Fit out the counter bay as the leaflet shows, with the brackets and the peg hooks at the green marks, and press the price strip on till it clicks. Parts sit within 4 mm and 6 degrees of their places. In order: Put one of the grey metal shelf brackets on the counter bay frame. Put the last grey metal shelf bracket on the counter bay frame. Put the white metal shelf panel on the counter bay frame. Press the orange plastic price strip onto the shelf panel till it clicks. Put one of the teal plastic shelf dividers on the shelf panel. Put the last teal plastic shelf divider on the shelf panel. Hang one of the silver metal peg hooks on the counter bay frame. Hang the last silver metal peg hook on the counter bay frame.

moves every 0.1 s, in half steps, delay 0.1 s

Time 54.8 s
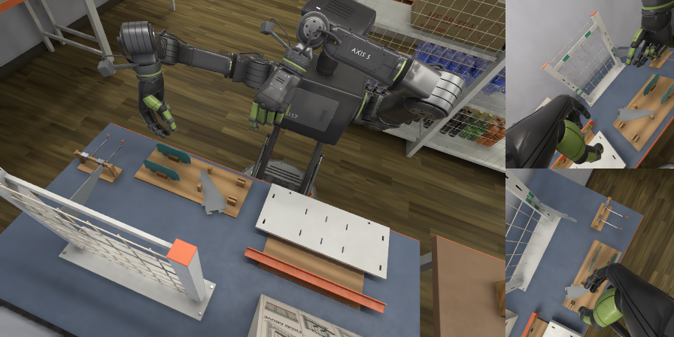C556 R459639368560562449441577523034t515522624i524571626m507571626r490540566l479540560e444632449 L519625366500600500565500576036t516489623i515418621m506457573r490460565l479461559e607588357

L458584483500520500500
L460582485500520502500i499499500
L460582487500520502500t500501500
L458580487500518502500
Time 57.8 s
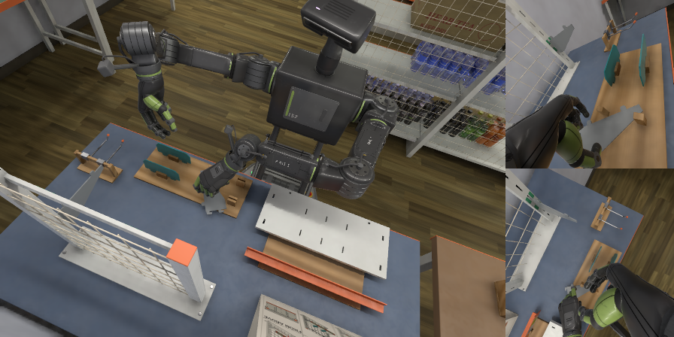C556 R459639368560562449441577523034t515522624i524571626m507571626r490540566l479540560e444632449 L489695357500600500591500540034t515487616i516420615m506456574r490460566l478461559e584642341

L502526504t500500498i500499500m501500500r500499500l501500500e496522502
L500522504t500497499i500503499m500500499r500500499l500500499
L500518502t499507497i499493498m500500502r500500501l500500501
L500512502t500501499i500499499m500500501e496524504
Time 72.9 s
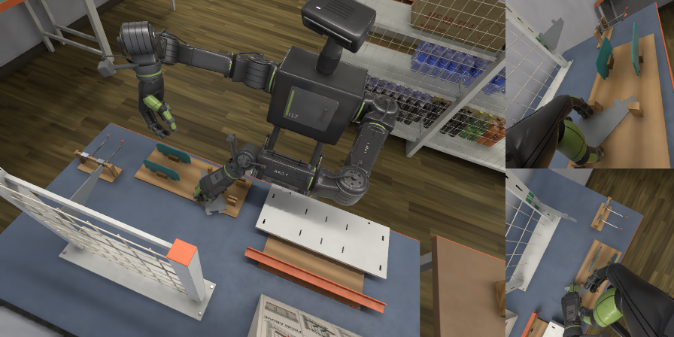C556 R459639368560562449441577523034t515522624i524571626m507571626r490540566l479540560e444632449 L489703356500600500594500535057t515490625i524418625m506417625r490460566l479461560e585652340

Lt500496500
Lt500496500m500501500
Lm500501500
L504500500t500495499i500502500m500503499r500499498l500500498
Lr500500497
L502502502t500493499i500504500m500506499r500500497l501500497
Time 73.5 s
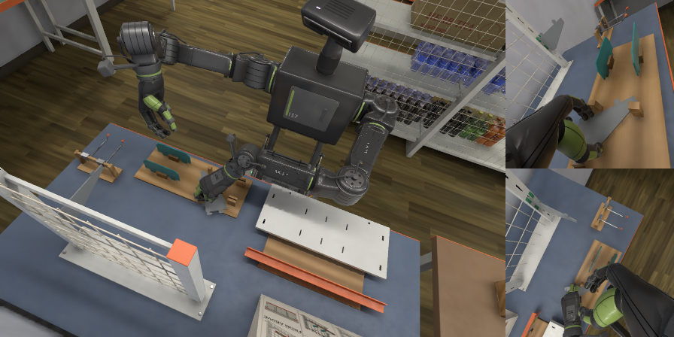C556 R459639368560562449441577523034t515522624i524571626m507571626r490540566l479540560e444632449 L489703356500600500594500535047t515484624i524422625m506420625r490460564l478461558e585652340

Lt500493500r500500497
Li500505500m500506500r500500497l501499497
Lt500497500i500503500m500504500r500500497
Lt500499500i500501500l500499498
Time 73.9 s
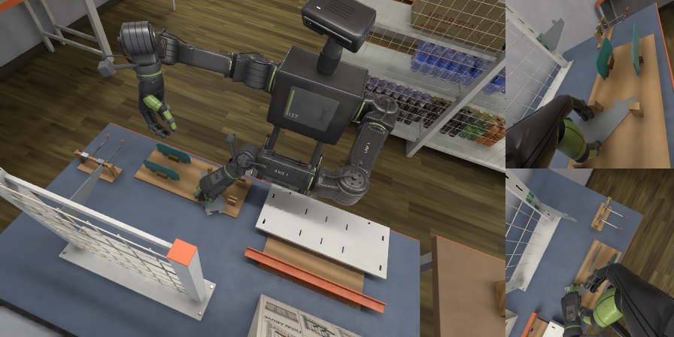C556 R459639368560562449441577523034t515522624i524571626m507571626r490540566l479540560e444632449 L489703356500600500594500535044t515482624i524426625m506421625r490460561l479460555e585652340

L504502502i500499500m500503500r500499499
Lt500501500m500502500
Lr500499501l500500501
Lt500502500i500498500r500500502l500501502
Lm500502500r500500503l500501503
hold
Lt500502500r500500502
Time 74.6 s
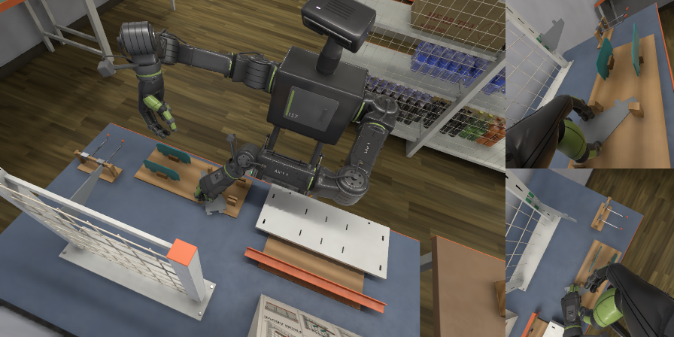C556 R459639368560562449441577524034t515522624i524571626m507571626r490540566l479540560e444632449 L489703356500600500594500535045t515483624i524425625m506421625r490459562l479461556e585651340

Lm500501500l501500501
hold
Lr500500501
Ll500500501
hold
L504502502496500500500
L504502502494500500500
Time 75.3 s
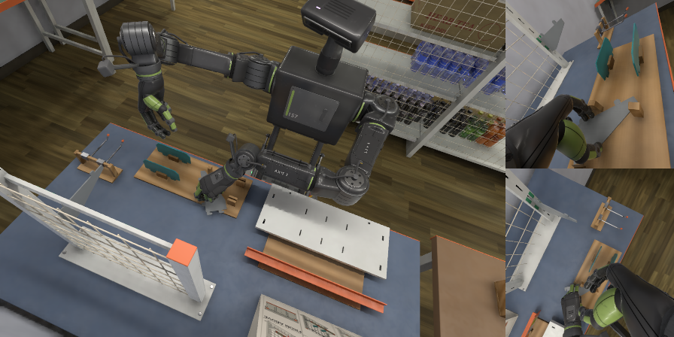C556 R459639368560562449441577523034t515522624i524571626m507571626r490540566l479540560e444632449 L489703356499600499594501535047t515485624i524424625m506421625r490459564l479461558e585651340

L504504502
L502504500
L504504496500502498500
L504504494
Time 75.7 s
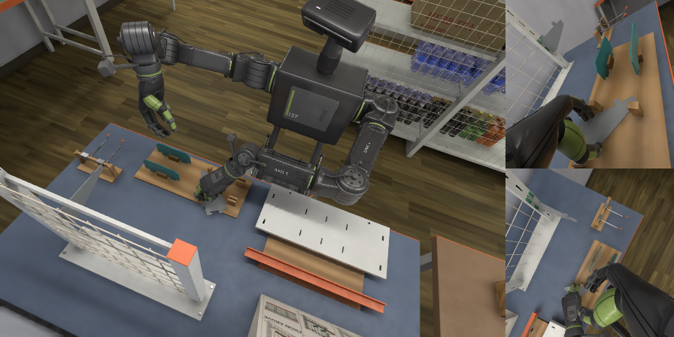C556 R459639368560562449441577523034t515522624i524571626m507571626r490540566l479540560e444632449 L489703356500600497594501534047t515485624i524424625m506421625r490459564l479461558e585651340

L504504490500502500500
L506504490500502500500i500498500
L506504490500502498500
L506504488500504498500
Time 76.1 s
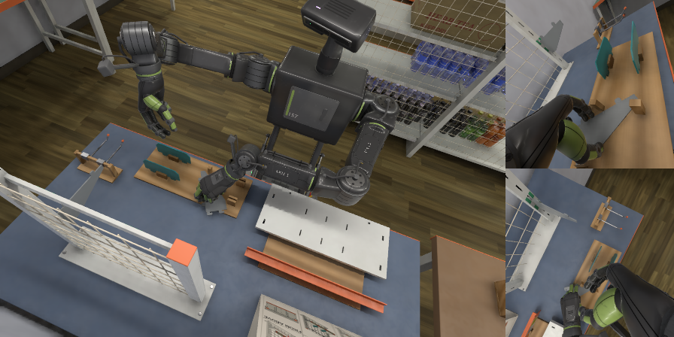C556 R459639368560562449441577523034t515522624i524571626m507571626r490540566l479540560e444632449 L489703355499600497595501532048t516485624i524423625m506422625r490459564l479461558e586651340

L504504488500504500500
L504504490t498499500i500502500m500502500
Lt498498500i500503500
L504504496l500500499
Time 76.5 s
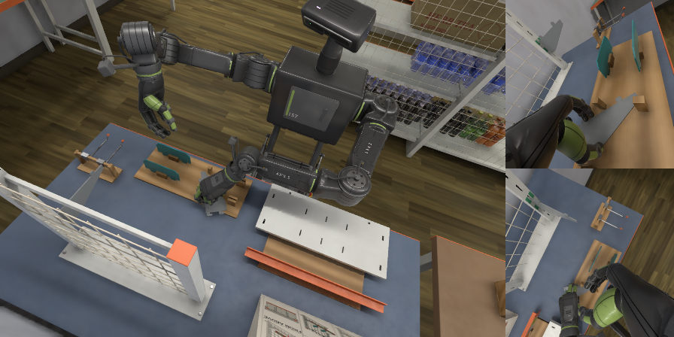C556 R459639368560562449441577523034t515522624i524571626m507571626r490540566l479540560e444632449 L489703353500600497595501530048t517485624i524423625m506422625r490459564l479461558e586651340

Li500501500
hold
Lt498499500m500501500
hold
Ll500500501
hold
L504504496
L504504492500502500500
L504504490500506500500
L504504488498512500500
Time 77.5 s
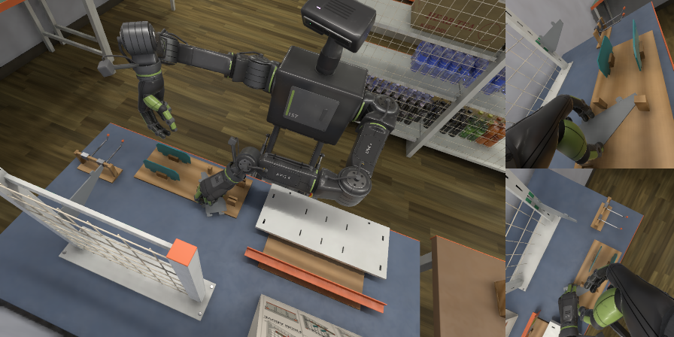C556 R459639368560562449441577523034t515522624i524571626m507571626r490540566l479540560e444632449 L489703353500600498596501529047t517486624i524425625m506423625r490459564l478461559e587652339

L502504486498516500500
L502504486500516500500
L502504486500516500500
L502504488500516500500
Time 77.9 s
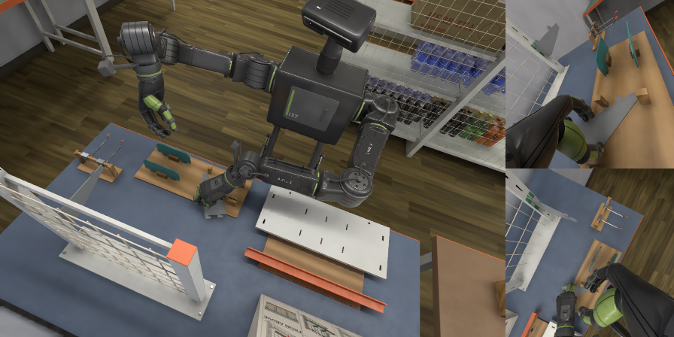C556 R459639368560562449441577523034t515522624i524571626m507571626r490540566l479540560e444632449 L489703350500600497598501519047t518486624i524425625m506423625r490459564l478461559e588652339

L502504490500514500500
hold
hold
hold
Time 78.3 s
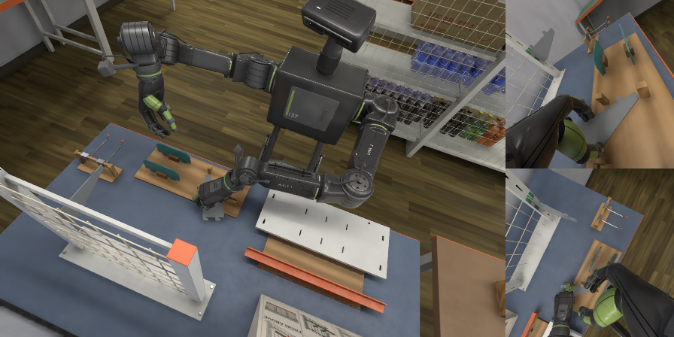C556 R459639368560562449441577523034t515522624i524571626m507571626r490540566l479540560e444632449 L489703349500600497599501511047t518486624i524425625m506423625r490459564l478461559e588653339

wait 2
L502504496500504500500
L500504492500512500500
L498504490500518500500
L498502490500520500500
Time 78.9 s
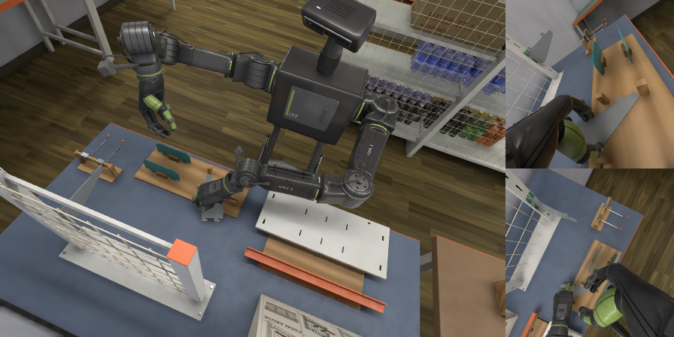C556 R459639368560562449441577523034t515522624i524571626m507571626r490540566l479540560e444632449 L488703348500600498600500504047t518486624i524425625m506423625r490459564l478461559e588653339

L498502490500522500500
L496502488498522502500
L496502490498520502500
L498502490500520500500
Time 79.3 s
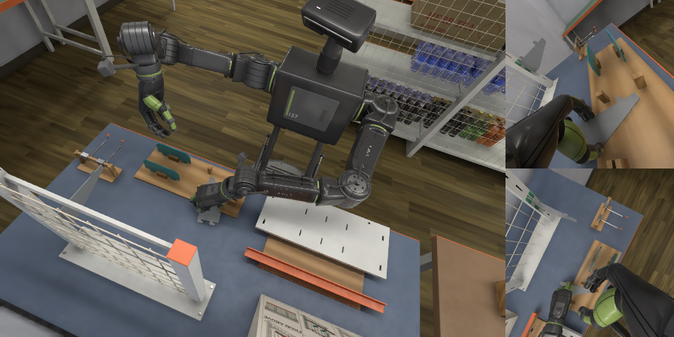C556 R459639368560562449441577523034t515522624i524571626m507571626r490540566l479540560e444632449 L487703346499600497599501490047t517486624i524425625m506423625r490459564l478461559e587655339

L498502490500518500500
L496502486500512500500
L496502484500508500500
L496502484500506500500
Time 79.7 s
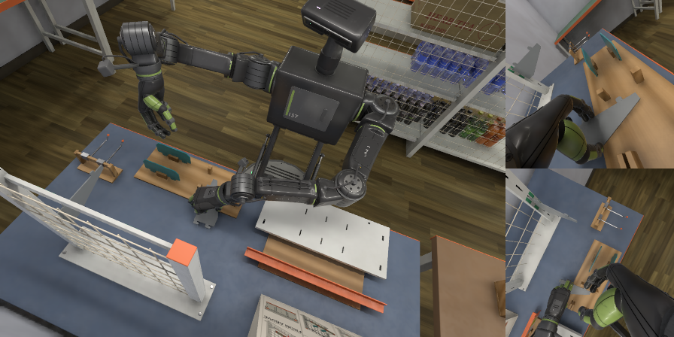C556 R459639368560562449441577523034t515522624i524571626m507571626r490540566l479540560e444632449 L486703343499600498598500479047t516486624i524425625m506423625r490459564l478461559e585656341

L496502486500506502500
L498502486500506502500
L498502486500504500500
L496502486500504500500
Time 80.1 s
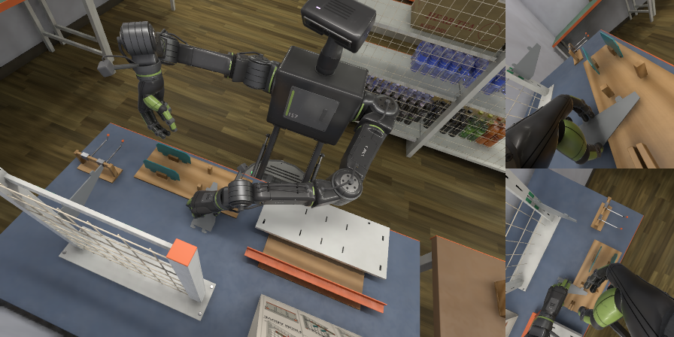C556 R459639368560562449441577523034t515522624i524571626m507571626r490540566l479540560e444632449 L485703340499600498597501474047t516486624i524425625m506423625r490459564l478461559e583657342

L496500488500504500500
L500502494
hold
hold
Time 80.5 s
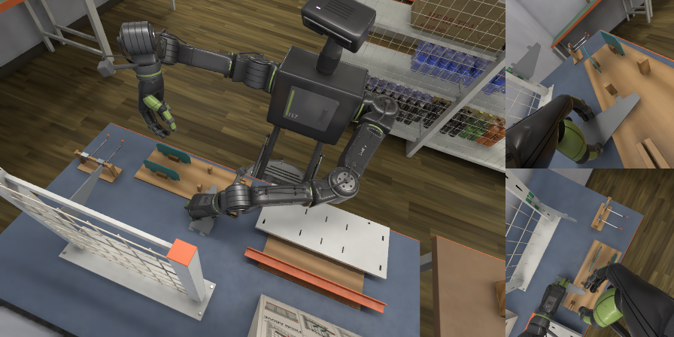C556 R459639368560562449441577523034t515522624i524571626m507571626r490540566l479540560e444632449 L484703338499600498596501473047t516486624i524425625m506423625r490459564l478461559e581657343

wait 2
L502498500i500499500m500500499r500500501
L504498500t499503500i500495500m500496500
Lt499507500i500489500m500491500l501500501e500494500
Lt500509500i500489500m500490500r500500501
Lt500508500i500492500m500492500l500500501
Lt500504500
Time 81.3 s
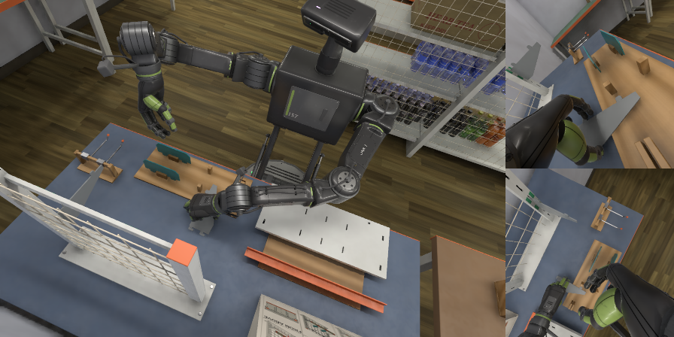C556 R459639368560562449441577523034t515522624i524571626m507571626r490540566l479540560e444632449 L484703338499600498596500473064t515493624i524414625m506414625r490459566l479461559e581656343

Lm500499500
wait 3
L502500502
L502504500
L502506500
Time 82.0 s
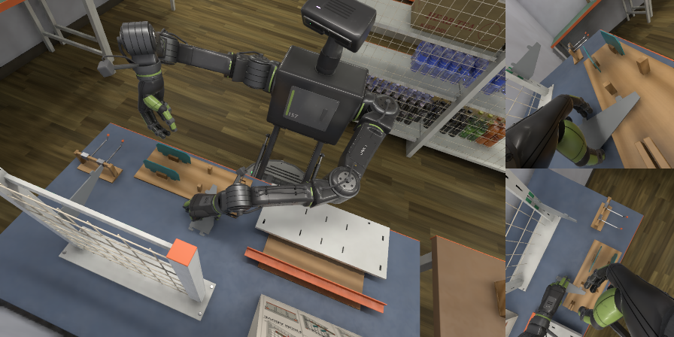C556 R459639368560562449441577523034t515522624i524571626m507571626r490540566l479540560e444632449 L484704338499600498596501473069t515495624i524412625m506412625r490459566l478461560e581657343

L502504502
L502502502
hold
hold
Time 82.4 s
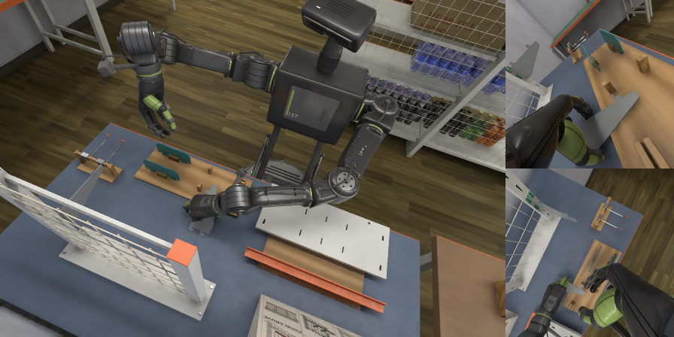C556 R459639368560562449441577523034t515522624i524571626m507571626r490540566l479540560e444632449 L484705338499600498596501473069t515495624i524412625m506411625r490459566l478461560e581657344

L504500500
Lm500500501
L502500500
hold
Lt500499500
Lm499500500
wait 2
L504500502
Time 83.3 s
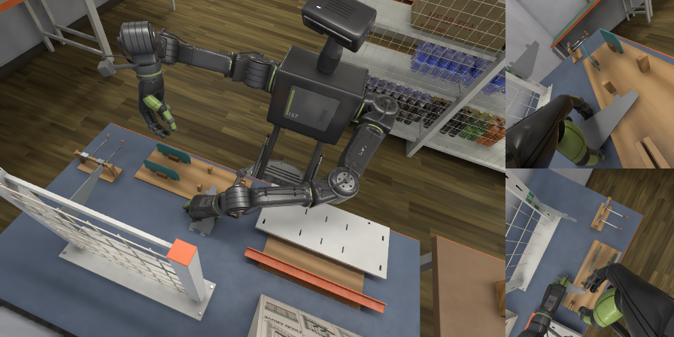C556 R459639368560562449441577523034t515522624i524571626m507571626r490540566l479540560e444632449 L484705338499600498596501473069t515495624i524412625m506411625r490459566l478461560e581657344

L506500502
L506498502e502488496
L508498502t501499500m500501500e502488496
Le502494498
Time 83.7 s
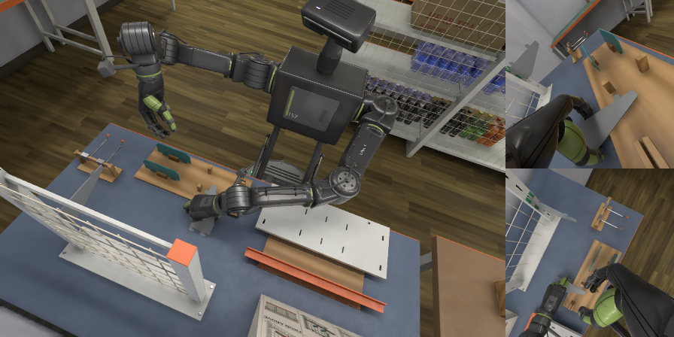C556 R459639368560562449441577524034t515522624i524571626m507571626r490540566l479540560e444632449 L485705338499600498596501473068t515494624i524412625m506411625r490459566l478461560e582656343

Lt501500500
Lt500501500
hold
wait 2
Lt500495500i500506500m500505500
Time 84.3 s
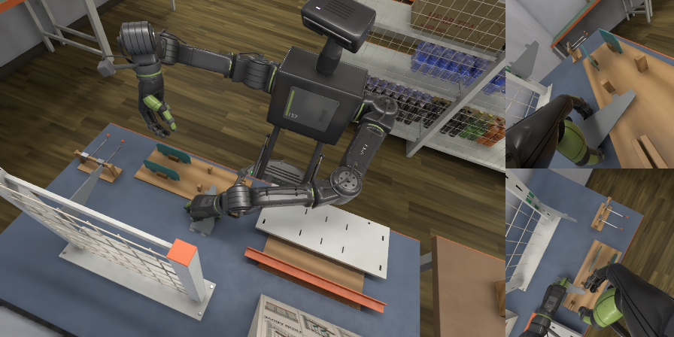C556 R459639368560562449441577523034t515522624i524571626m507571626r490540566l479540560e444632449 L485705338499600498596501473068t515495624i524412625m506411625r490459566l478461560e582655342

L502500502
Lt500495500m500505500
Lt500495500i500505500m500505500
Lt500495500i500505500m500505500
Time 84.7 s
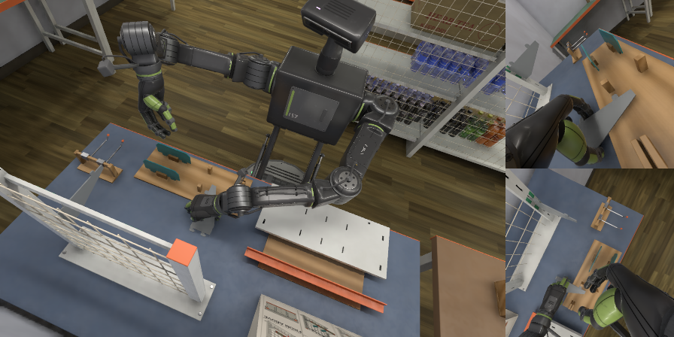C556 R460639368560562449441577523034t515522624i524571626m507571626r490540566l479540560e444632449 L485705338499600498596501473060t515492624i524417625m506416625r490459566l478461560e582655343

L502498500t500499500i500505500m500505500
Lt500498500i500501500m500501500
Lt500491500i499503500m500503499r500500499l501500499
Lt501483499i499505500m500506499r500500497l501500497
Lt501480498i499508499m500508498
L502500502r499500497l501500497
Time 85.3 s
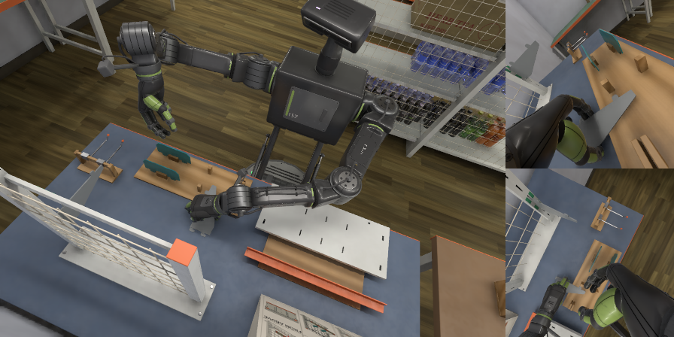C556 R459639368560562449441577524034t515522624i524571626m507571626r490540566l479540560e444632449 L485705338499600498596501473056t515490624i524420626m506418625r491459564l479461558e582656342

Lt501482498i499510499m500510498r499500497l500500497
hold
L502498502r500500497l500500498
Lr500499497l500499498
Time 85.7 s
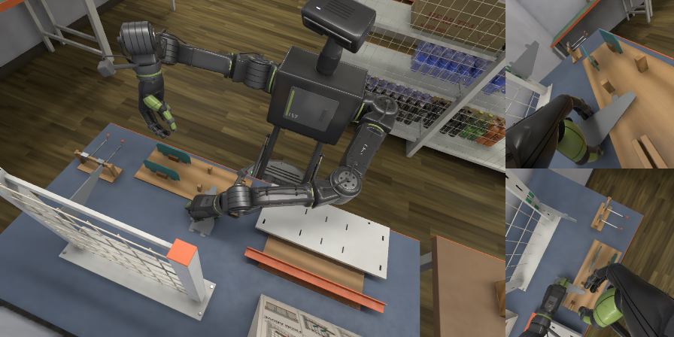C556 R459639368560562449441577523034t515522624i524571626m507571626r490540566l479540560e444632449 L485705338499600498596501473055t515489624i523420625m506419625r490460561l479461555e582655343

hold
Lt500481498r500499497l500499498
hold
hold
L502496500r500499499l500499499
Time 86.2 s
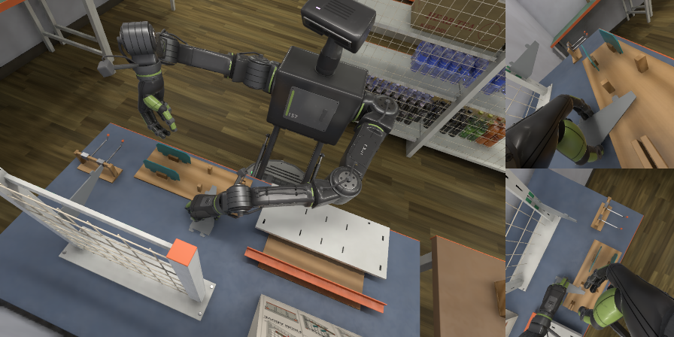C556 R459639368560562449441577523034t515522624i524571626m507571626r490540566l479540560e444632449 L485705338499600498596501473055t515489624i523421625m506419625r490459557l478459552e582655343

L502492500
L502490500
L502488502
L504492502t501485498i500509499m500510499r500499500
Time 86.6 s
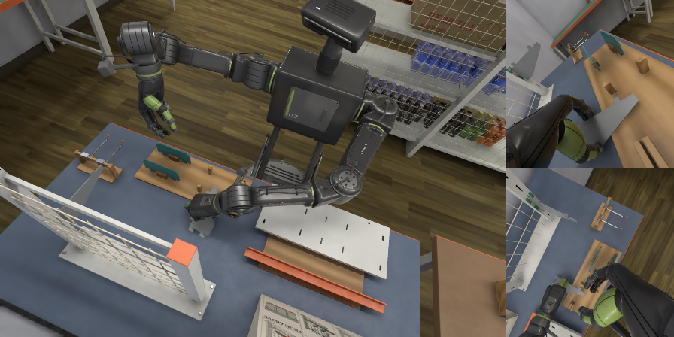C556 R459639368560562449441577523034t515522624i524571626m507571626r490540566l479540560e444632449 L485703338499600498596500473048t515484624i523423625m506421625r490458556l478459551e582655343

L502490502t501483498i500509499
L502488500t501482497i500510498m500510498
L504490500t501489498i500508499m500508499
Lt500492498i500507499m500507499
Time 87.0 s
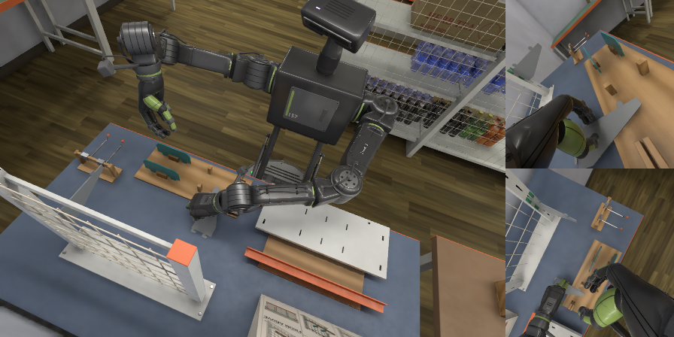C556 R459639368560562449441577523034t515522624i524571626m507571626r490540566l479540560e444632449 L485702338499600498596501473019t516467622i523434624m506432623r490457556l478459551e582654342

L502496502t499505503i500500502m500501502r500503510l501502509
Lt499506503i500500502m500501502
Lt499504503i500501502m500501502
Lt500498501i500505500m500504501
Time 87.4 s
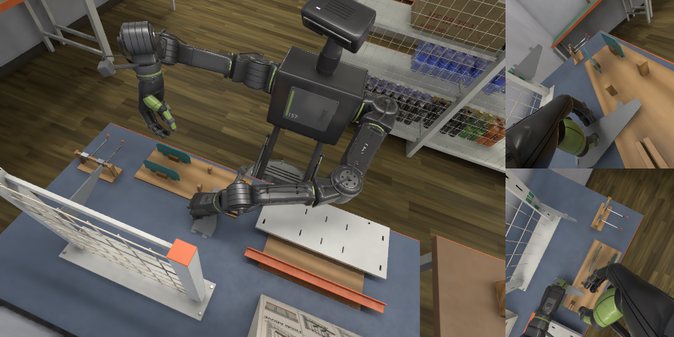C556 R459639368560562449441577523034t515522624i524571626m507571626r490540566l479540560e444632449 L485702338499600498596501473019t515469624i523436626m506435625r490460566l479461559e582654342

Lt500495500i500506500m500505500
Lt500494500i500506500m500505500
Lt500495500i500506500m500506500
Lt500495500i500507500m500505500
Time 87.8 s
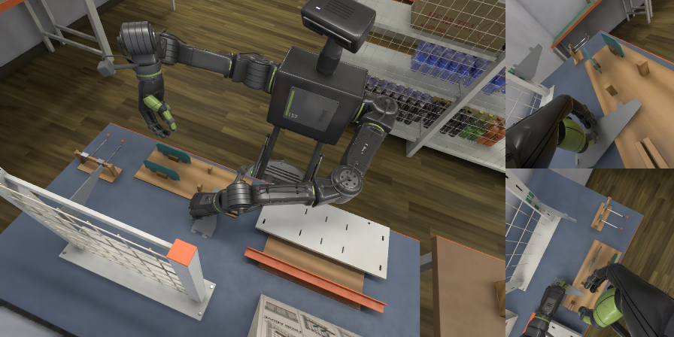C556 R459639368560562449441577523034t515522624i524571626m507571626r490540566l479540560e444632449 L485702338499600498596501473008t515464625i523442626m506440625r490460566l479461560e582654342

Lt500497500m500503500
R504504498 Lt500514500i500485500m500487500
R506516496500500498500 L504496500t500527500i501471500m500479500
R508530492498498496500 Lt500532499i501468499m500474500
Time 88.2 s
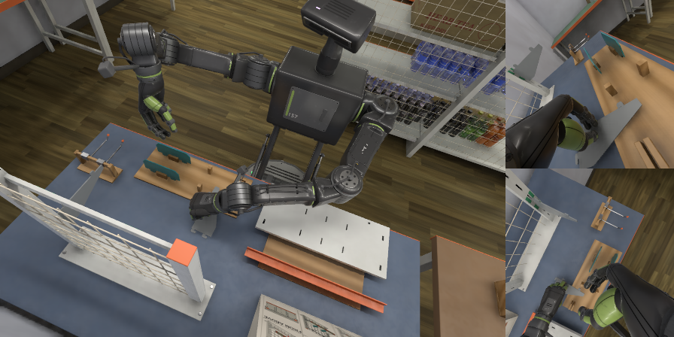C556 R460640368560562449441577523034t515522624i524571626m507571626r490540566l479540560e444632449 L485702338499600498596501473015t515468625i524440627m506437626r490460566l479461560e582654342

R510542488498498494500 L506498500t500522499i500479499m500479500
R508552484498498494500 L506498500i499490499
R508560480498498492500 L508500498500498502500
R508564480498498492500 L508500498
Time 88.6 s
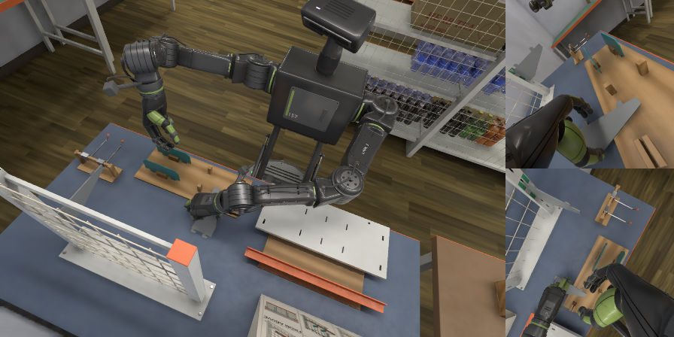C556 R461652364564557449445581521034t515522624i524571626m507571626r490540566l479540560e443637451 L485702338498600498596501473068t515495624i524412625m506412626r490460566l479461560e583654342

R508564482498498492500 L508500498
R508564482498498492500
R508566482498498492500 L504498500502498500500
R510562484498498492500 L504500500
